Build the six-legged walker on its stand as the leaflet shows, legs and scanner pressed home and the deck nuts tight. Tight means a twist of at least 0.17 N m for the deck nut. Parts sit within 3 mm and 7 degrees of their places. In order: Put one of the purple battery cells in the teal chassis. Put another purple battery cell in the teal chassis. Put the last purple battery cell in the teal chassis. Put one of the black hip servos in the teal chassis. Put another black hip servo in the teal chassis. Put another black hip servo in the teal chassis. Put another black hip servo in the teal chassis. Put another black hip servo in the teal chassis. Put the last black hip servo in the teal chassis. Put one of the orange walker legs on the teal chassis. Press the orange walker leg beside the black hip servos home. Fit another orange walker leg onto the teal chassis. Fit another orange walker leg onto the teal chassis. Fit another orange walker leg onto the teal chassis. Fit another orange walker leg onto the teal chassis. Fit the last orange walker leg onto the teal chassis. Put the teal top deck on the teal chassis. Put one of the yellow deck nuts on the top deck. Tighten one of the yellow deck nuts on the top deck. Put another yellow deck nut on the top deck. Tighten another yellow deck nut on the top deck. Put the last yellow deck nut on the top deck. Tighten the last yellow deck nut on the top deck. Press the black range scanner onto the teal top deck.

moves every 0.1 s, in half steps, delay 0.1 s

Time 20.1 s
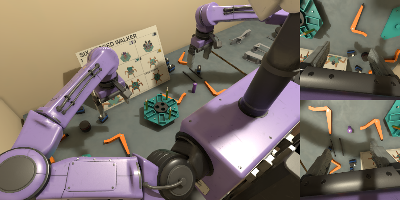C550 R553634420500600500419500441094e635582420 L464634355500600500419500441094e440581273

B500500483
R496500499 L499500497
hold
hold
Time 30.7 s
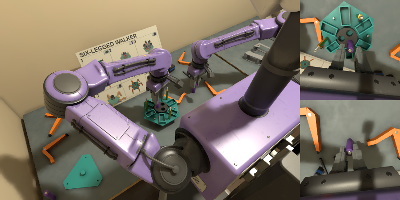C550 R553670417500600500420500440017e633592422 L504651378500600501433501425027e448577319

L500476500
hold
hold
hold
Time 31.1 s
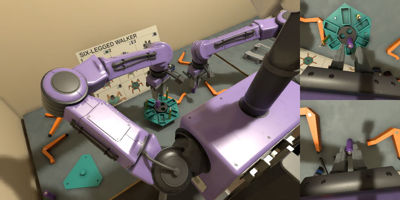C550 R553670417500600500420500440016e633592422 L505646378500600501433501425027e449573317

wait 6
R497468497e503492497 L482478485500496500517e488498474
R489432490500498500500e499476496 L461458465500488500500e479492444
R463400466500488500500e473454497 L428456434500474500500e464494398
R437396438501478498500e435440503 L402472406500462500500e457508364
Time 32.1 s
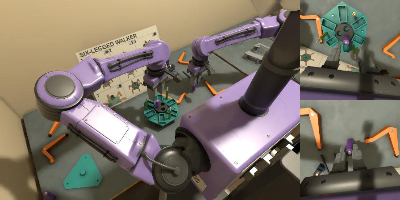C550 R551664416500600500420500440016e633591422 L501642375500600501437501423044e447573314

R410410413501468498500e401436505 L381490388498452499500e455530338
R395428401501464498500e379440502 L374502383498448499500e463550328
R389444393498462499500e366448495 L372508383498448499500e477574324
R388450390497462501500e361456485 L376508382497448501500e493598328
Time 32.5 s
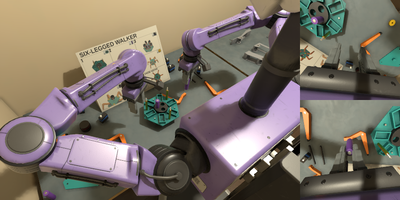C550 R536649402501600501432501426016e619580423 L480640357501600501460502408044e439577287

R387460388499462502500e359466473 L377508380497448501500e511622336
R388474390499464502500e360478465 L377508380497446501500
R402508404499472502500e375502469 L376510382497448501500
R426540427499482502500 L376510384496448501500
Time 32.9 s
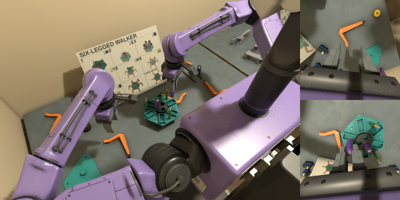C550 R517642383501600501450501413016e594573419 L459641336501600502491502400044e440597258

R457558459 L375510386496448501500e565608419
R483554483 L375508386496448501500e567564424
R497534497 L376508382495446502500e565524430
L375510379495446502500e558498438
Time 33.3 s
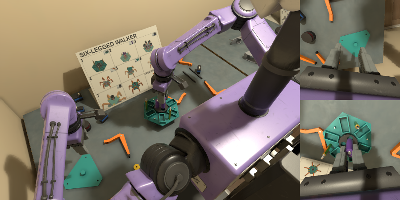C550 R509651376501600500455501411016e580576416 L437643317502600502521501402044e451618241

R500504500 L374514381497446503500e550484450
L376524384497450501500e538490465
R499500502 L392548398497458501500
L414570419497470501500
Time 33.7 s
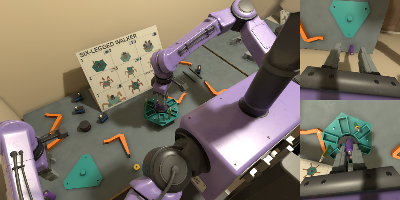C550 R509652375500600500455500411016e580578416 L416646297501600501550500414044e460617232

L448578450
L475570474499492504500
L493544491
L499522497
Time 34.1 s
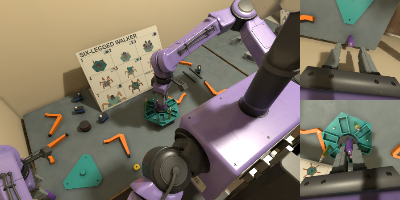C550 R509652376500600500455501411016e580578416 L407658288501600500559500419044e463622230

hold
hold
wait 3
R503504499
R503508499
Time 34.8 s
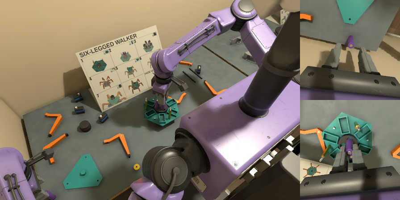C550 R509652376500600500455501411016e580578416 L407660288500600500559500420044e464623230

R501512498
R500514500
R500514500
R500514500
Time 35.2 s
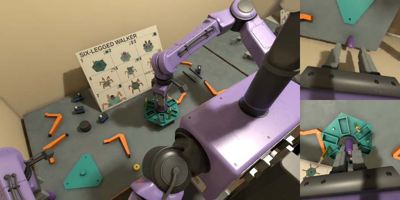C550 R509654375501600500455501411016e579578416 L407660288500600500559500420044e464623230

R500514500
R500514500
R500514500
R502514501
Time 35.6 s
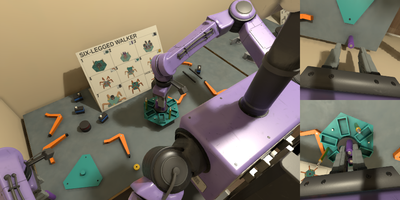C550 R509656376501600500455501411016e579579416 L407660288500600500559500420044e464623230

R502514501
R500514500e498514506
R500516500
R500500500
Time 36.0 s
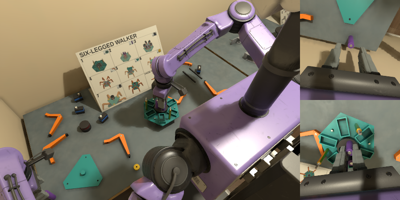C550 R509658375500600500455501411016e579580417 L407660288500600500559500420044e464623230

hold
hold
hold
hold
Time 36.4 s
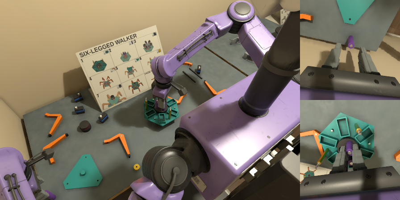C550 R509658375501600500455501411016e579581417 L407660288500600500559500420044e464623230

hold
R500500500498500499510 L504526499
R500496500 L509552499
R500478500500500500500 L509566499
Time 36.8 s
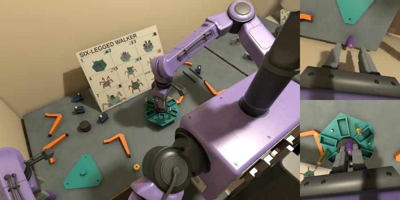C550 R509658375501600500455500411016e579581417 L407660288500600500559500420044e464623230

R500456500 L504556499500500500464
R500438500 L502536501e509518499
R500434500
R500452500
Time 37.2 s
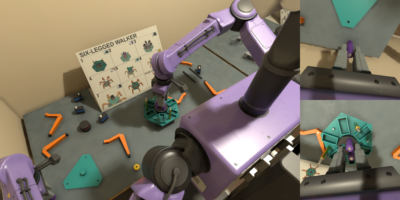C550 R509652375500600500455500411026e580577416 L408670288500600500559500419017e466626229

hold
hold
hold
hold
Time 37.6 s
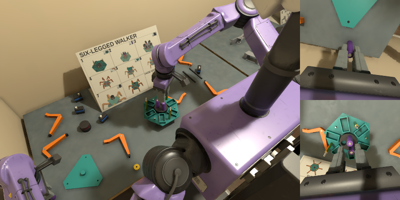C550 R510646375500600500455500411026e581574415 L408670288499600500559500419017e466627229

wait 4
R496500501
hold
R496500501
hold
hold
R507480522500494500519 L509480510500512500500
R521466548497484501500 L521452520500528500500
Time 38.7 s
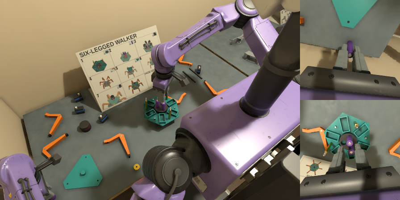C550 R509646375500600500455500411026e581574415 L408670288499600500559500419017e466627229

R543472589496468505500e587522541 L536438536500556500500
R563494622495452507500e612556556 L550442545498580499500
R572518644495442509500e622580556 L558456552498596499500
R571530652495438509500e627584543 L558464557498602499500
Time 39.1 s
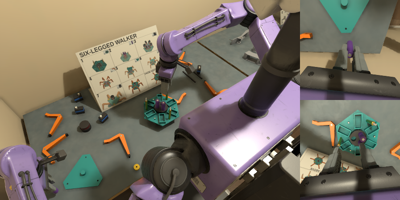C550 R515642388498600498470498405045e593577421 L413662293499600500535500406017e465624230

R569536652497438509500e618582527 L559474555499602497500
R568536651498436512500e608574513 L559476555501602498500
R559536657500436513500e585568505 L559476555501602498500
R545536662500436513500e557558501 L561474555500602500500
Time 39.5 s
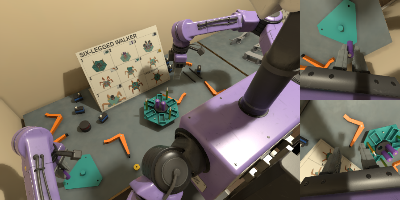C550 R527647414493600494508494400045e615592426 L423656303499600500474499403017e462624232

R520536666500438513500e516552503 L558476557498602499500
R495536664502438513500e478546507 L558476557498602499500
R474542652502442513500e448546509 L558478557499602497500
R466548632504448514500 L559478555501602498500
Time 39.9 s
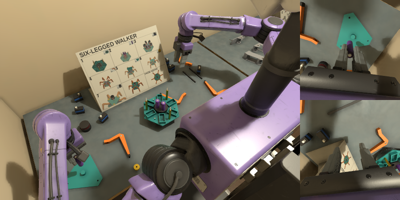C550 R532653442488599489545495411045e620601427 L434652312499600499423499437017e457622236

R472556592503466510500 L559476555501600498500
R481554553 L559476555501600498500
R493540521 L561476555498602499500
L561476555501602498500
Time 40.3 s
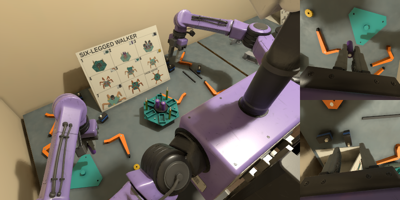C550 R528662461486598486565499424045e610607428 L444648322499600500400499493017e450617242

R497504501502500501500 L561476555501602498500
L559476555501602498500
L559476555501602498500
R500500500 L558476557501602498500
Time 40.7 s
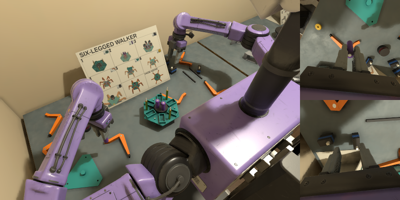C550 R528664461485598487565500424045e609608428 L455644332499600499415500552017e443605251

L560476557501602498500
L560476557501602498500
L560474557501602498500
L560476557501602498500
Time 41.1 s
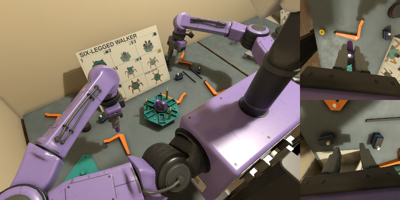C550 R528664461485598487565500424045e609608428 L465640341499600499461501592017e439591263

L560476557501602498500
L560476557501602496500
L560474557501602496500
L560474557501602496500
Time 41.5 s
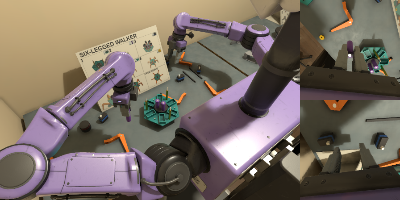C550 R528664461485598487565500424045e609608428 L475636351499600498522502597017e439580277

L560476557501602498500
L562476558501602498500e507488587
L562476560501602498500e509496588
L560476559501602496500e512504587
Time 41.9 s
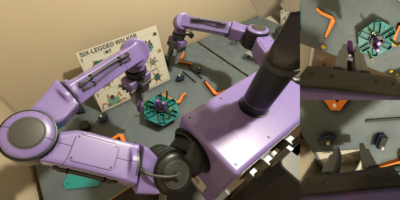C550 R528664461485598487565500424045e609608428 L486632361498600498575502566017e440575292

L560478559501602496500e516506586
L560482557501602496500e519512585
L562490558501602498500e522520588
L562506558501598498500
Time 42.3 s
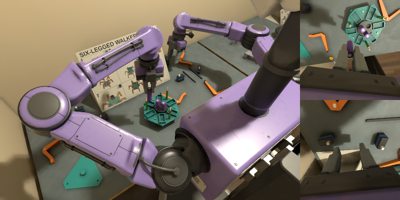C550 R528664461485598487565500424045e609608428 L496628371499600499599501510017e443575307

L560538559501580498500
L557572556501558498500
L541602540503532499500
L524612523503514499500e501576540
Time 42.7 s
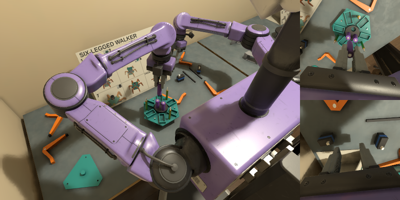C550 R528664461485598487565500424045e609608428 L507633380499600498592501460017e448581323

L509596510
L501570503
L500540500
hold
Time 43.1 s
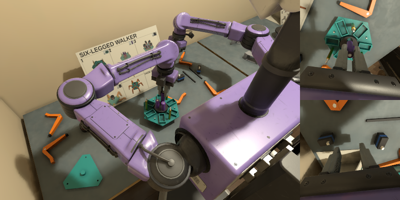C550 R528664461485598487565500424045e609608428 L510650384499600499589500454017e448592328

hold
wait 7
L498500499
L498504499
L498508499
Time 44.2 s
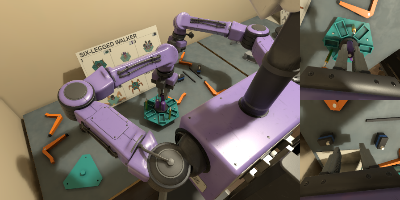C550 R528664461485598487565500424045e609608428 L510652383499600499589501455017e448593328

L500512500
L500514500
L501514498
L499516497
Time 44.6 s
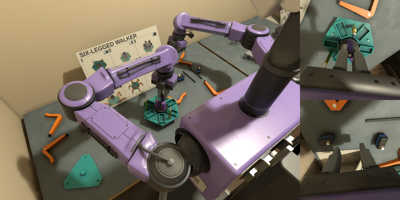C550 R528664461485598487565500424045e609608428 L510654383499600500589500455017e448594328

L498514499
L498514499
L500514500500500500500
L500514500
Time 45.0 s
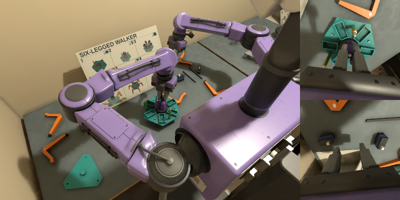C550 R528664461485598487565500424045e609608428 L510656383499600500589500455017e447596328

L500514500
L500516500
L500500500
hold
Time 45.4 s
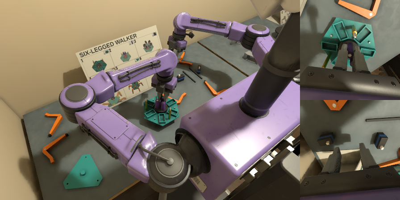C550 R528664461485598487565500424045e609608428 L510657383499600500589501455017e447596329

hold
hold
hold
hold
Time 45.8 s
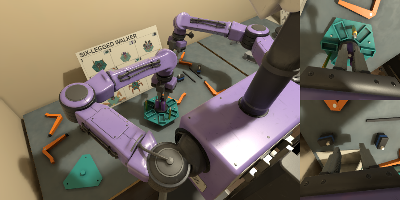C550 R528664461485598487565500424045e609608428 L510657383499600499589500455017e447596329

R513500469505508493500 L500500500500500500510
R528500438509516486500 L500494500500500500529
R542498406514526479500 L499466497
R547498396514528477500e551476495 L496432494500498500500
